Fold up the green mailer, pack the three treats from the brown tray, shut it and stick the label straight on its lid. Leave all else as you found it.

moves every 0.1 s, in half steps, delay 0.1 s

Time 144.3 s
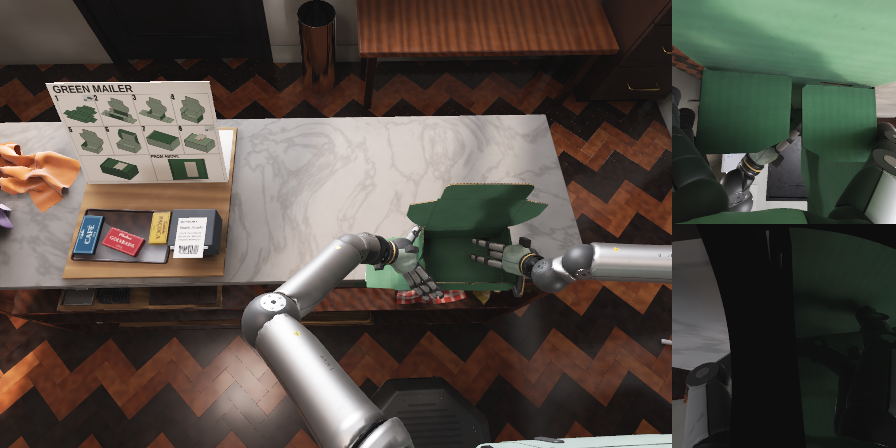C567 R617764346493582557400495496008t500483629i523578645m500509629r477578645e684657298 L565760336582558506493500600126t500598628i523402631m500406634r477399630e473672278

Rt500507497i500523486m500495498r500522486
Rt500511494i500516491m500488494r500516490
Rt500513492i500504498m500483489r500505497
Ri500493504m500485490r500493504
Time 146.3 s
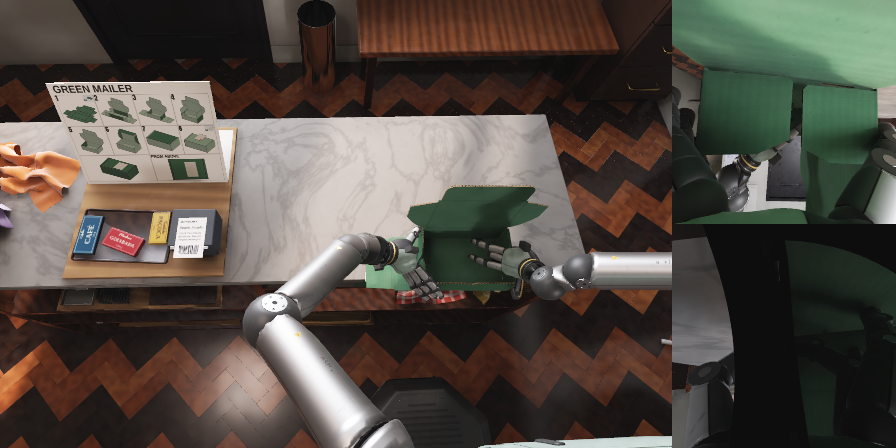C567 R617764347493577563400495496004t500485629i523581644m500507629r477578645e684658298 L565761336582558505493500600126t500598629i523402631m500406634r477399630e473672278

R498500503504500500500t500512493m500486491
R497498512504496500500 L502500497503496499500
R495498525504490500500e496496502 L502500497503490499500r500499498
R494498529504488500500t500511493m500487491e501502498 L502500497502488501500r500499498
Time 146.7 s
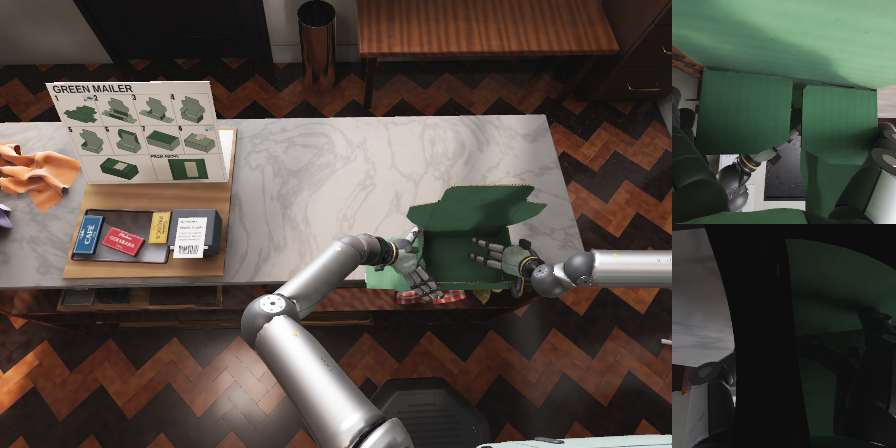C567 R616764348491578562400494493004t500485629i523580644m500507629r477578645e684657298 L565761336581557508490500600126t500598629i523402631m500406634r477399630e473672277

R495500527503488499500e502506497 L504500498500488500500
R495500527503486499500e502508497 L505500496501488498500r500499498
R493500526504486500500t500508495m500490494e498506499 L502500497503488499500
R495500516t500503498i500499500m500496498e497504501 L502500497
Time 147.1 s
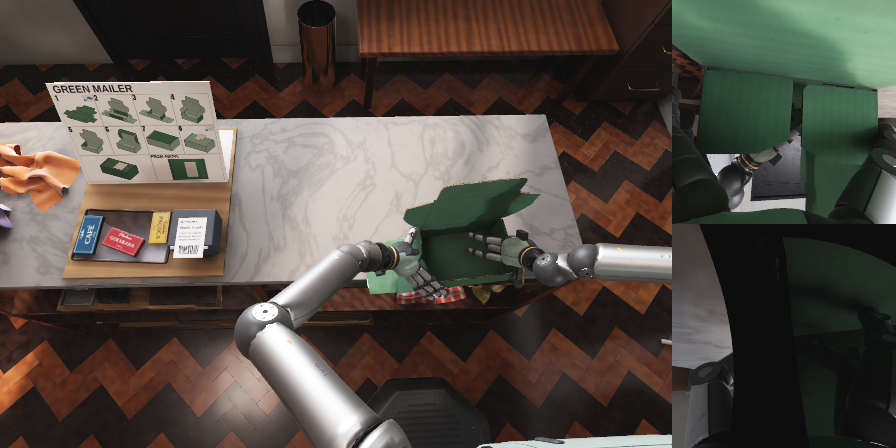C567 R615764354485578561402494483004t500486629i523580644m500507629r477578645e686657297 L565761336580558516480501598126t500598629i523402631m500406634r477399631e470673274

Rt500499500i500501500m500499500
R499500502503500499500i500501500m500501500
Rt500499500i500500501
Rt500499500i500499500m500501500
Rt500498500m500502500
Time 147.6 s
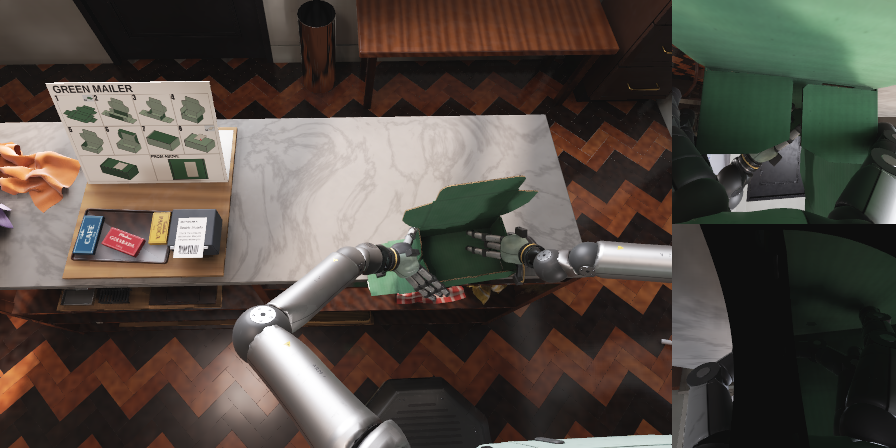C567 R614764356483577561402495480007t500484629i523581644m500509629r477578645e686657297 L565760337580558518478500598126t500598629i523402631m500406634r477399631e469674273

Rt500498499
Rt500498499m500501499
Rt500499500
hold
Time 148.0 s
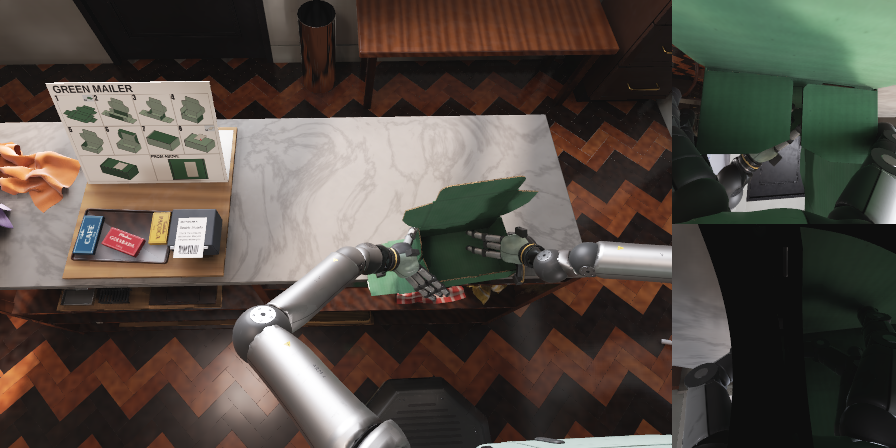C567 R614764356483577562402495480012t500482629i523579644m500511630r477578645e686657297 L565760337580558518478501598126t500598629i523402631m500406634r477399631e469674273

R503498495506502501500t500501500
R503496490511504502500t500502500e512518488
R504494486513504501500m500498499e516522484
R505494484515504502500e514522485
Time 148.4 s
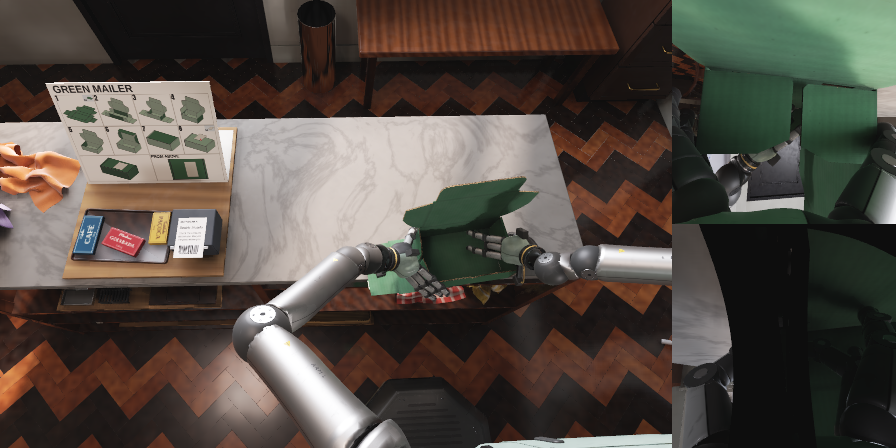C567 R614763355483575564402494481012t500482629i523579644m500512629r477578645e687659296 L565760337580557517478500598126t500598629i523402631m500406634r477399631e469674273

R505494484515504502500e510520487 L502502497500500500500
R505494484513504501500m500497499e506518490
R503498490511502502500 Lm500501500r500500498
hold
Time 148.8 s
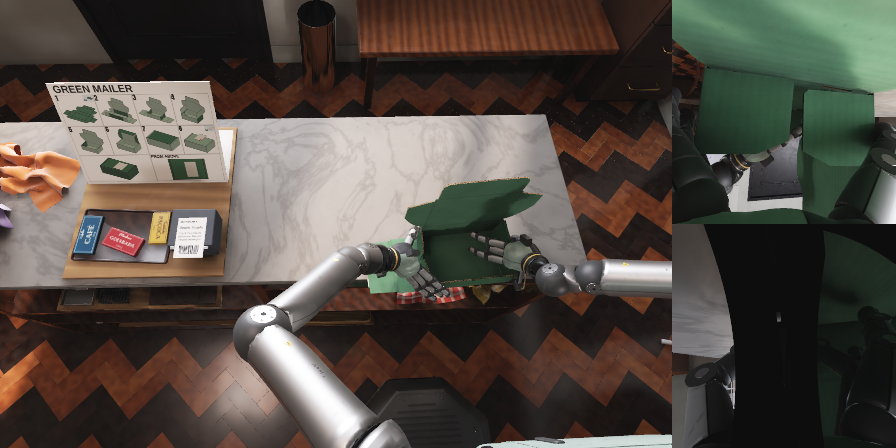C567 R615761353484569571402495483012t500482630i523579644m500512629r477578645e690662293 L565760336580557517479500598126t500597629i523402631m500406634r477399631e469674273

R500502496t500502499m500497498
Rt500504498i500523485m500498499r500524484
Rt500507497i500519488m500493497r500521488
Rt500510494i500510494m500488493r500512494
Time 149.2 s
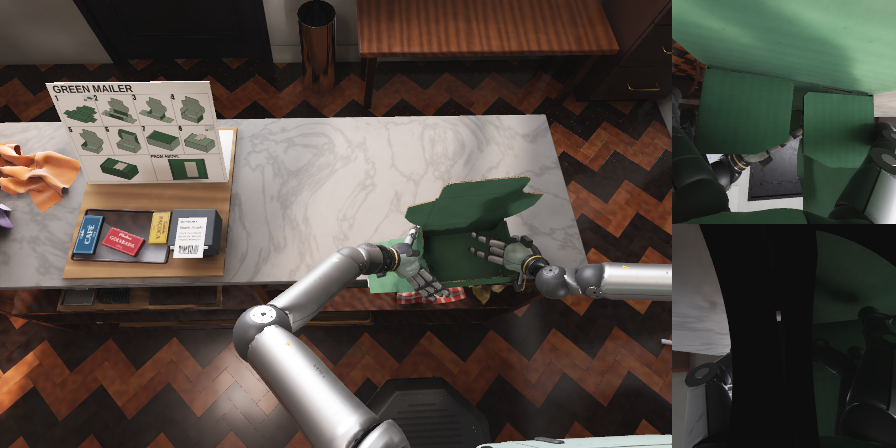C567 R616761353484568572402495483011t500482630i523583643m500511629r477581643e691662292 L565761336580557517479500598126t500597629i523402631m500407634r477399631e469674273

Rt500511494i500493504m500486492r500495503
Rt500512494i500493505r500494505 Lr500501499
Ri500493504r500494504
Ri500493504m500489494r500493504
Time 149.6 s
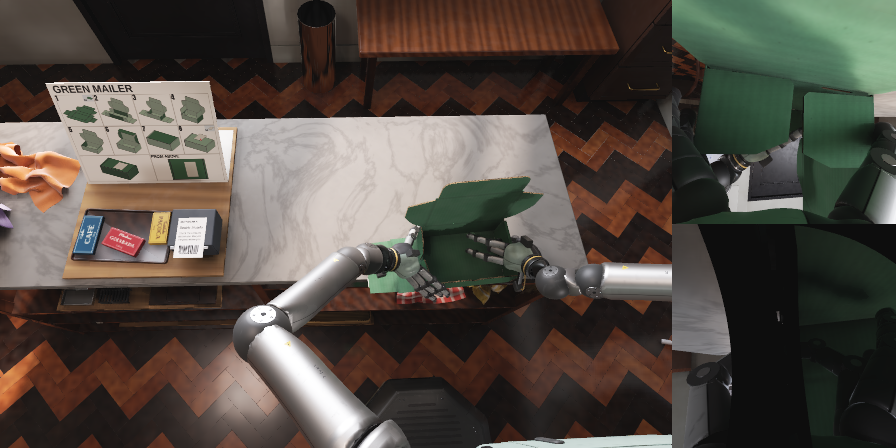C567 R616761353485568572401495484006t500484629i523590638m500507628r477591638e691662292 L565760336580557517479500598126t500597629i523402631m500407634r477399631e469674273

Ri500493504r500497502
Rt500511493
Ri500495503
Ri500495503
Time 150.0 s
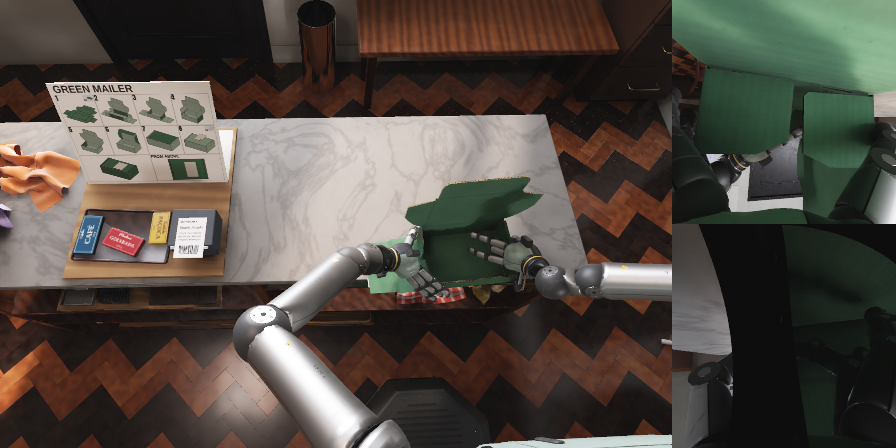C567 R616761353485568572401495484004t500485629i523583642m500507629r477585643e691663292 L565761336580557517479500598126t500597629i523402631m500407634r477399631e469674273

hold
hold
R494506506497494501500t500509494i500498501m500491495 Lt500498502r500502500
R492508514492492502500t500509495m500492496
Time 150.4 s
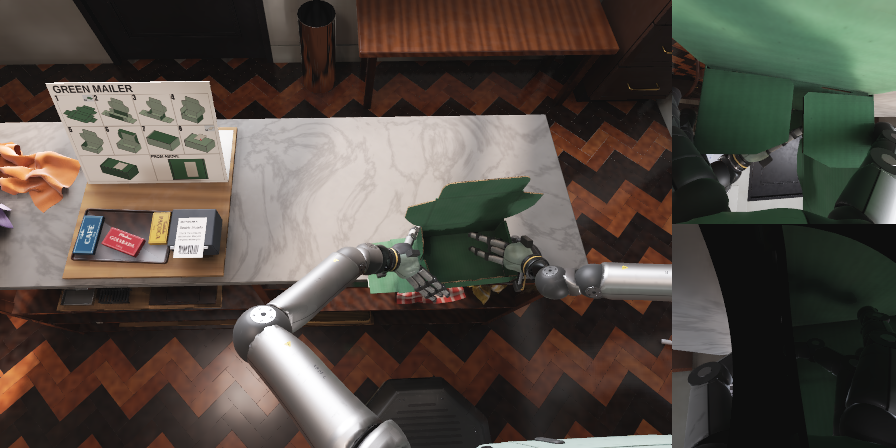C567 R616761353485568572401495485004t500485629i523579645m500507629r477586642e691663292 L565761336580557517479500598126t500597629i523402631m500407634r477399631e469674273

R492508521490492501500t500508495m500493496
R493508519488492500500t500506497m500495498r500502499
R496506514t500502499m500498499r500501500 Lt500496503r500499498
Rt500499500i500501500m500499500
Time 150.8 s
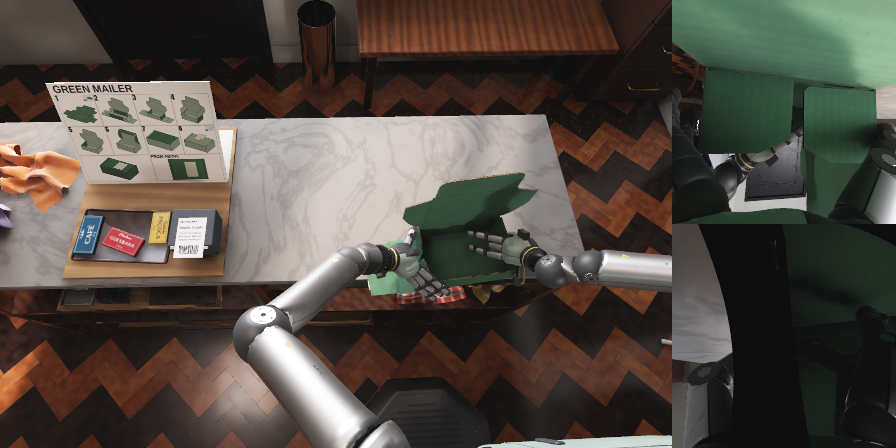C567 R615763356482574565402494480004t500485629i523578645m500507628r477587642e689662293 L565761336580558518477502597126t500599629i523402631m500407634r477401632e469674273

Rm500500501r500499500
R500502500499500502500t500499500m500501500
R498504499493498503500t500499500i500499500
R499508497491496504500t500499500i500501499m500502499r500504498
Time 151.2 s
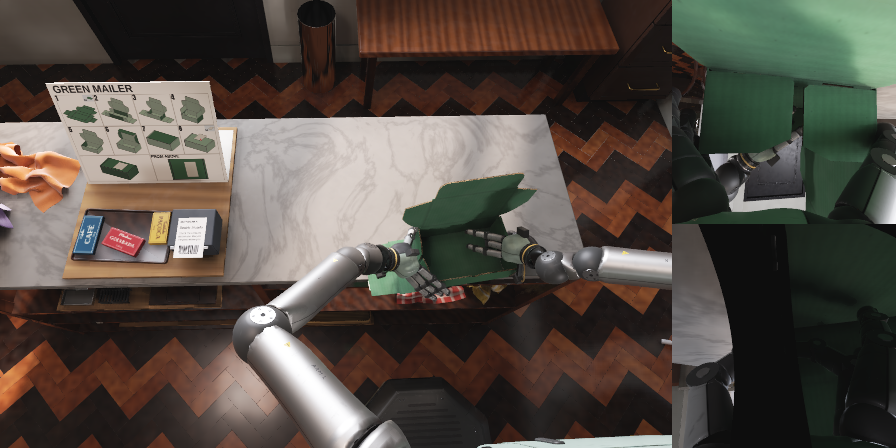C567 R614763357481575564402493480007t500484629i523579645m500508629r477584643e689662293 L565761336580558518477502597126t500599629i523402631m500407634r477401632e469674273

R500508493490496505500m500501500
R499508490488496504500 Lt500495503r500498496
R497508489487496506500
R497506489487496506500 L502500497
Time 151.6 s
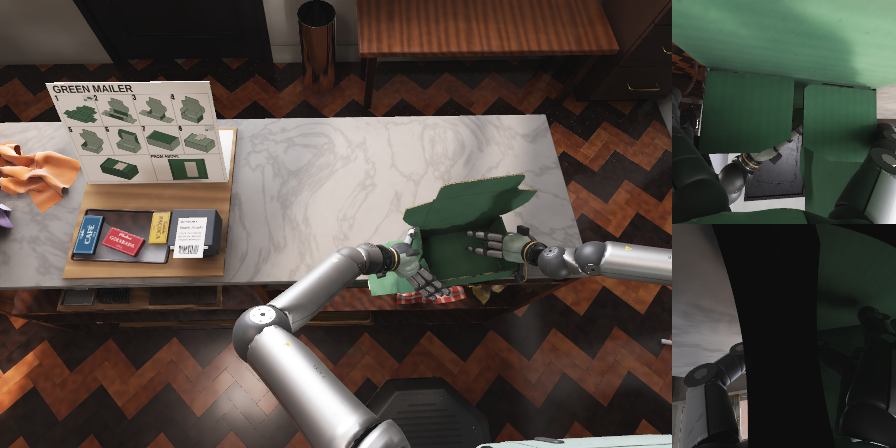C567 R614765355477579556403487478012t500482629i523580644m500511629r477585643e690661293 L565761337580558518477502597126t500598629i523402631m500407634r477401632e469674273

R499504490t500501500
hold
Rt500502500m500498499
Rt500503499i500522485m500500501r500515488
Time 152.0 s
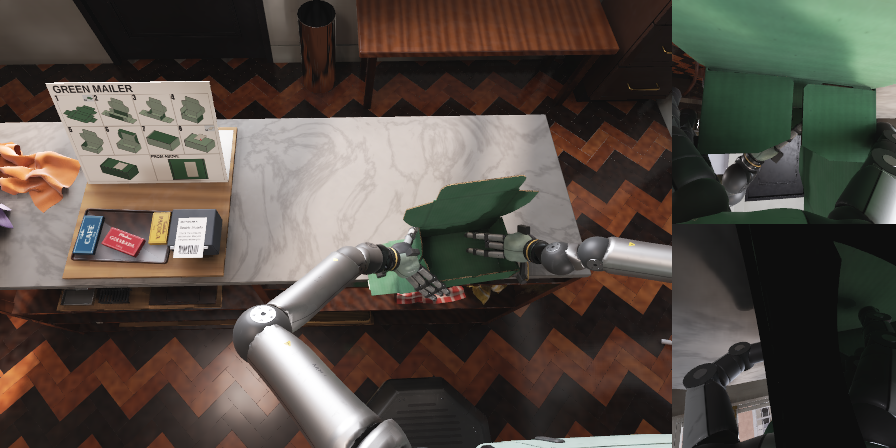C567 R614765355474581553404485477012t500481629i523580644m500511629r477586642e691661293 L565761337580558517478501597126t500597629i523402631m500407634r477400632e469674273

Rt500505498i500520487m500497499
Rt500507497i500511493m500494497r500511492
Rt500508497i500494504m500492496r500502499
Ri500494505r500497502
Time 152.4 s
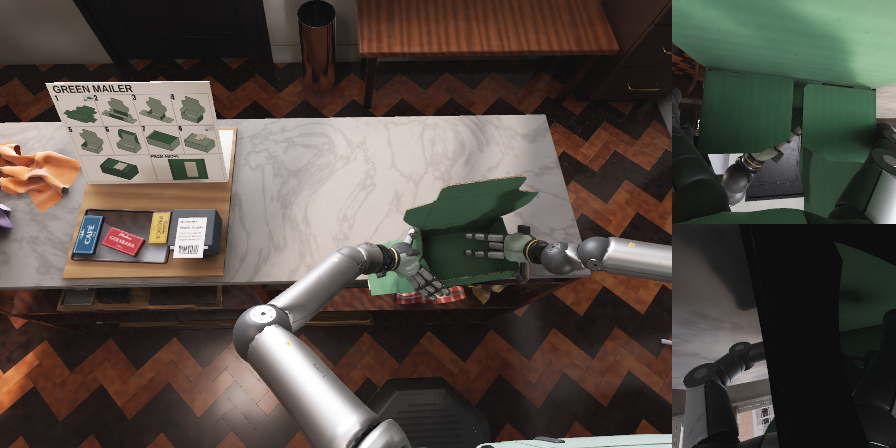C567 R614765355475581553404485477009t500482629i523597634m500509629r477595635e691661293 L565761337580558517478501598126t500597629i523402631m500407634r477400632e469674273

Rt500507497i500493504m500495498r500495504
Ri500493504r500495503
Ri500493504r500495503
Ri500493504
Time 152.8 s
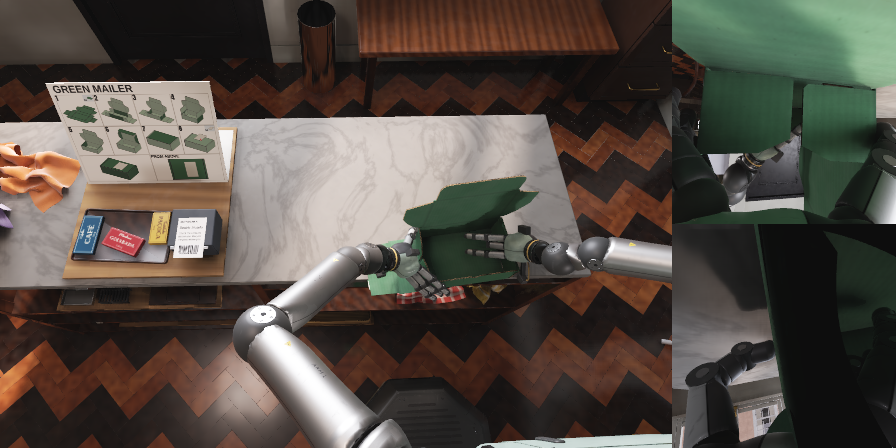C567 R615765355475581553404485477006t500483629i523587640m500507628r477590639e691661293 L565760336580558517478501598126t500597629i523402631m500407634r477400632e469674273

Ri500493503r500494503
Ri500493503r500494503
Rr500494503
Rr500494503
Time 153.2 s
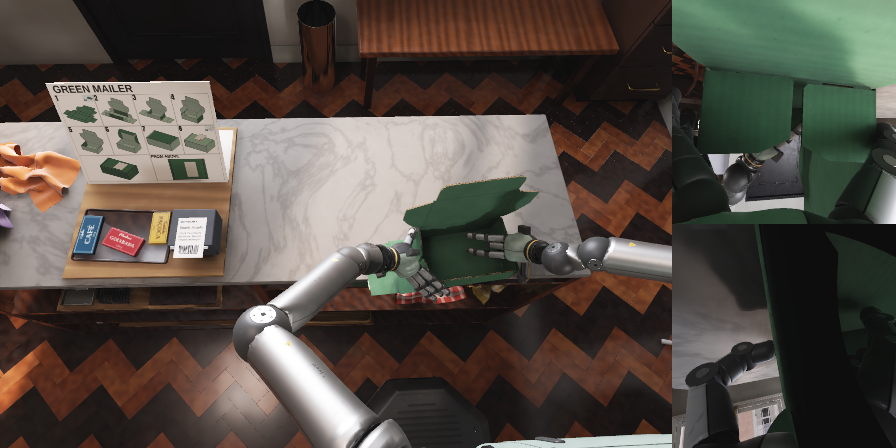C567 R615765355475581553404485477006t500484629i523580644m500507628r477585642e691661293 L565761336580558517478501598126t500597629i523402631m500407634r477400632e469674273

Ri500499501r500495502
R494506494r500496502
R494512494502500504500
R496514495
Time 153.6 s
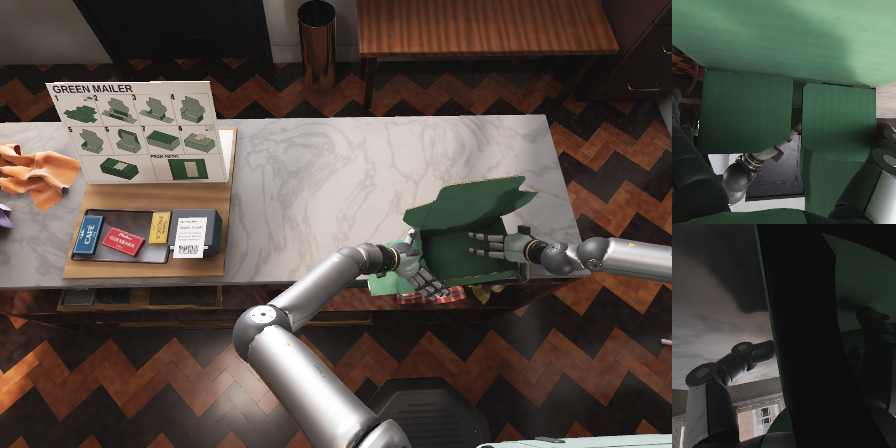C567 R614766355474581553404485477006t500484628i523578645m500507628r477579645e691661293 L565761336580558517478501597126t500597629i523402631m500407634r477400631e469674273

R496518495502498504500
R494522494
R494522494503500502500
R494522494
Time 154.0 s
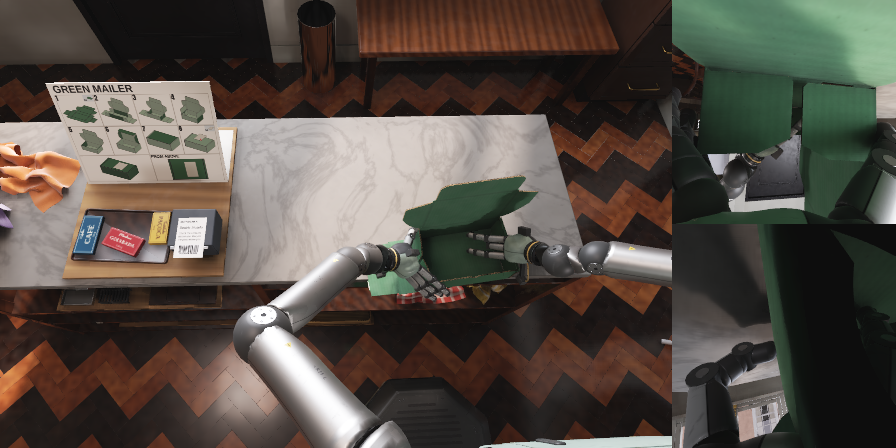C567 R615767355472579554405482476006t500484627i523579645m500508628r477578645e691662292 L565761336580558517478501597126t500597629i523402631m500407634r477400632e469674273

hold
hold
hold
R492514493502504497500t500509496i500501499m500488493r500503499 Lr500498497
R494512494503504495500t500514493i500502499m500481487r500503498 Lt500496503r500498497
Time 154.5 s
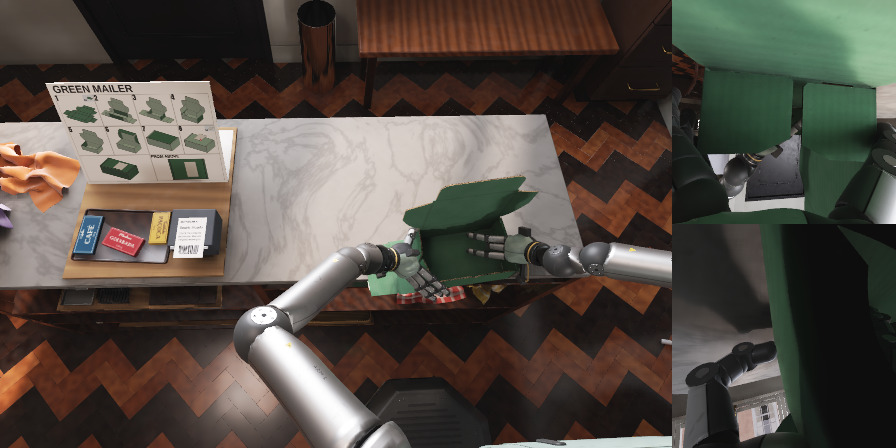C567 R615768355471579554405481476006t500485627i523579644m500508628r477578645e692663292 L565761336580558517478501597126t500597629i523402631m500407634r477400632e469674273

R493510496t500515491i500501500m500479485r500501499 Lr500498497
R493508496503504495500t500516491i500499501m500477484r500499500 Lr500498497
Ri500498501r500498501 Lr500498497
Ri500497501 L498500496t500497502r500496496
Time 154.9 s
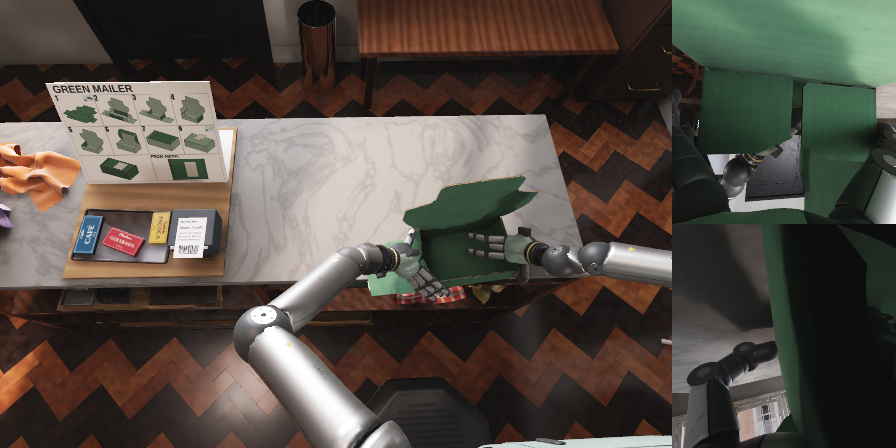C567 R615768355472579554404482477005t500486628i523581644m500508628r477580644e691663292 L565761336580558518478501597126t500597629i523402631m500407634r477400631e469674273

Rt500516490 L475496492t500499501r500499500
L446488489t500501500
L422476482t500502499i500499499m500499499e456466472
L416468473502502501500t500504496i500496497m500493496r500499499
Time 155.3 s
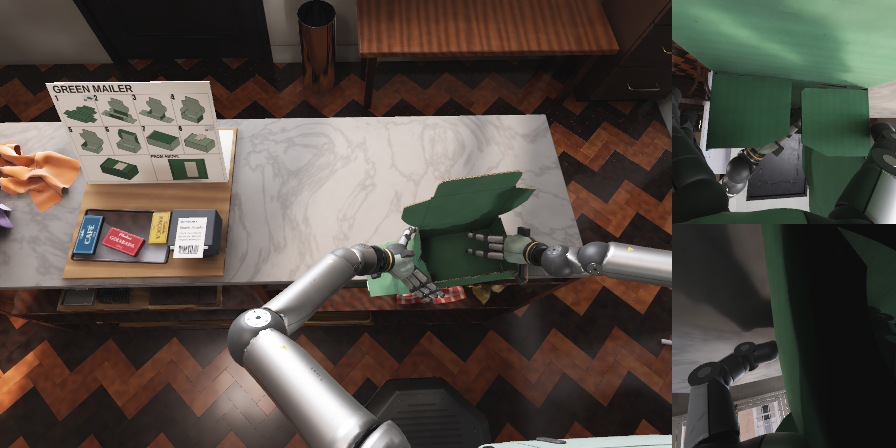C567 R614767355472579554404483477005t500486628i523581643m500509629r477578645e691663292 L560760335580558517478501598126t500597630i523402631m500407634r477400631e466672271

L438464463502506508500t500504496m500491494
L461462456503510514500r500498498
L473460456503512518500t500503498
L478460459504512521500
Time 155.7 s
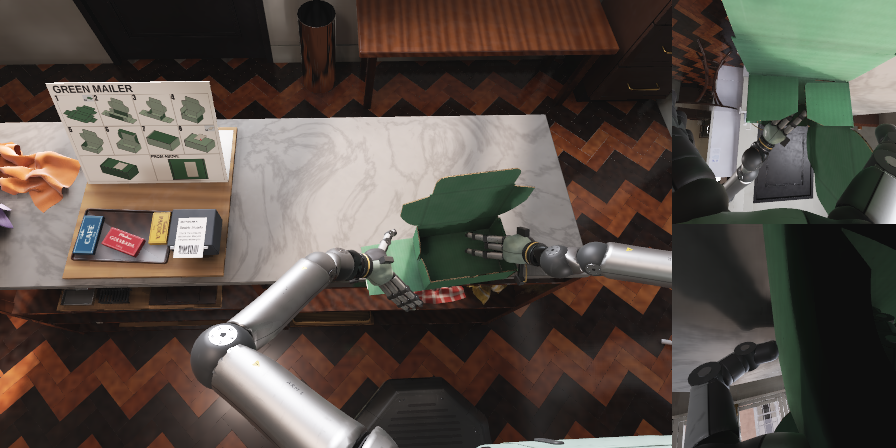C567 R614767355473579555404483477005t500486628i523581643m500509629r477578645e691663292 L546752328577562516482498598126t500600626i523399629m500399630r477399630e456662263

L505454473504512524500
L533450485502512527500
L547446491501510529500
L545452492502510527500
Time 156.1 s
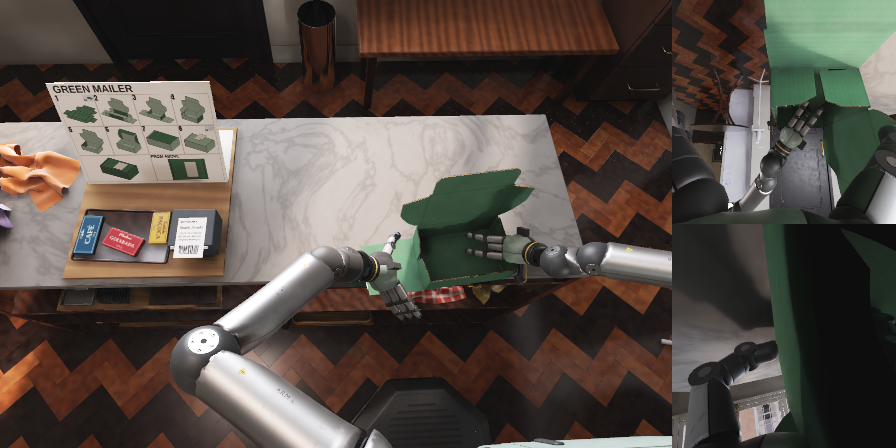C567 R614767355473579555404483478005t500486628i523581643m500509629r477578645e691663292 L546743321566574511492492599126t500602625i523399629m500399629r477398629e453654263

L526470495502506515500
L508488498501502505500
hold
L498500499
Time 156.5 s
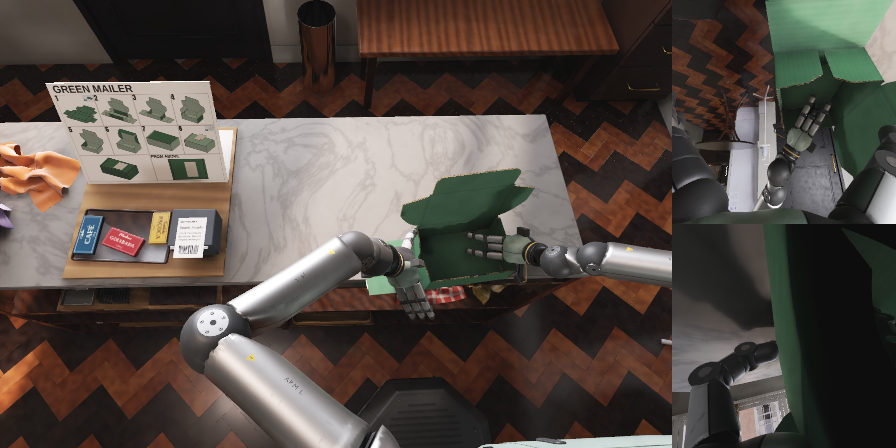C567 R614767355473579555404483478005t500487628i523581643m500509629r477578645e691663292 L552736320556582510497490599126t500602625i523399629m500399629r477398629e456650268

hold
hold
hold
L500500496
hold
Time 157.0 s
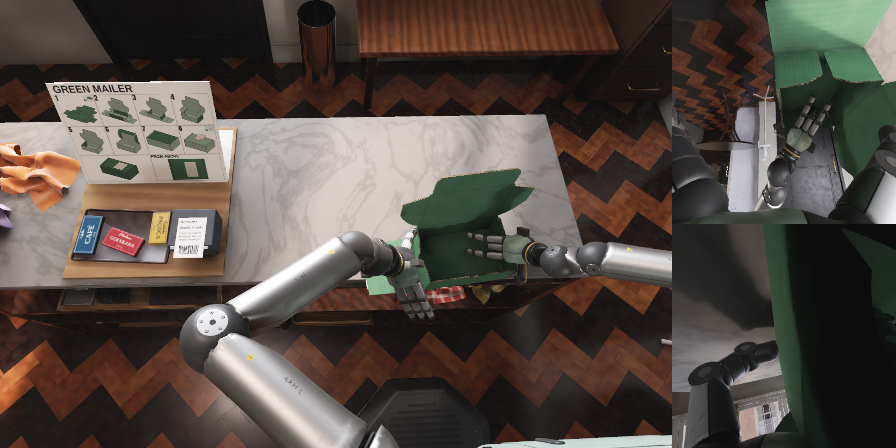C567 R614767355473579555404483478005t500487628i523581643m500509629r477578645e691663292 L551736320556582510497490599126t500602625i523399629m500399629r477398629e456650268

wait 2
Lt500499501m500500501
Lt500493506m500506505
Lt500484514i500499500m500517513
Lt500477518m500525516
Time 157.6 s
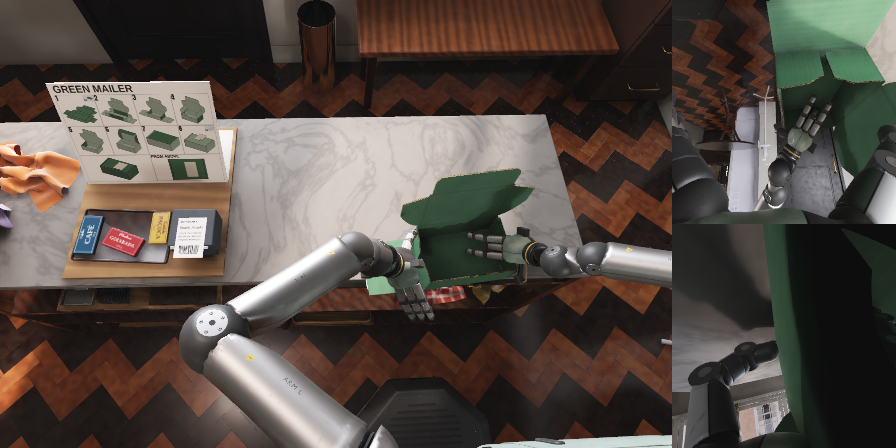C567 R614767355473579555404483478005t500487628i523581643m500509629r477578645e691663292 L552736320557582510497490599126t500601626i523399629m500399630r477398629e456650268

Lt500478516m500522513
hold
Lm500507503
Lt500495502
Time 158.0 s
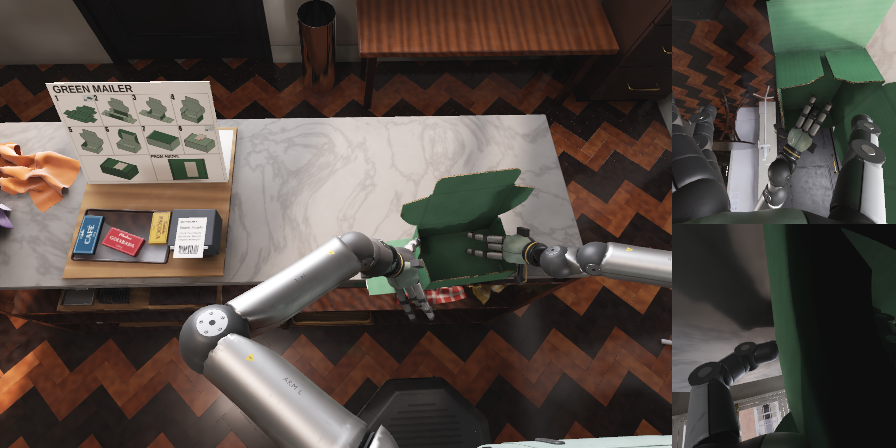C567 R614767355473579555404483477005t500487628i523581643m500509629r477578645e691663292 L552736320557582510497490599126t500580643i523398629m500423646r477398629e456650268

hold
L520500505500502504500t500499500
L557500513501504510500e551494563
L583500524501506514500
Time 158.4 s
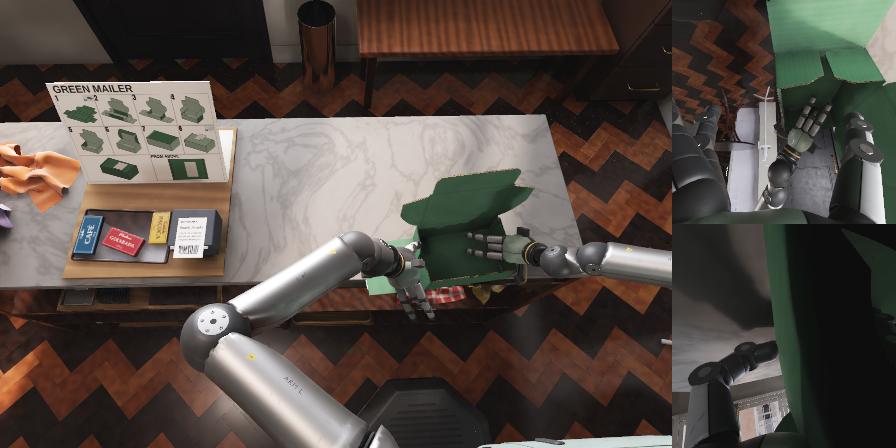C567 R614767355473579555404483478005t500486628i523581643m500509629r477578645e691663292 L555736321555583509498490599126t500575645i523398629m500426647r477398629e461649274

L591502527501506517500
L592502525501506517500
L587500522502506515500
L585504521501506514500
